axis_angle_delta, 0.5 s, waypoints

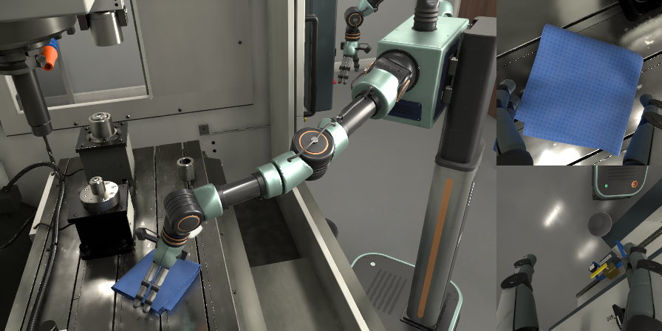R 411 -360 999, 0 0 -100, 0 100 0, 126, tips 0 -75 146, 12 74 147, -12 74 147. L 366 852 913, 37 12 -92, 30 -95 0, 126, tips 0 94 132, 12 -93 134, -12 -93 134. Camera -271 1345 1693, 50 -69 -53, -83 -56 -5

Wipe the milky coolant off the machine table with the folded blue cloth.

right position: 0.0 0.0 0.0; rotation: 0.68 -0.73 -0.04 0.1
left position: 1.7 -4.5 0.0; rotation: -0.28 0.80 0.53 12.4; thumb: 0.0 0.1 0.0; index: 0.0 0.0 0.0; middle: 0.0 0.0 0.0
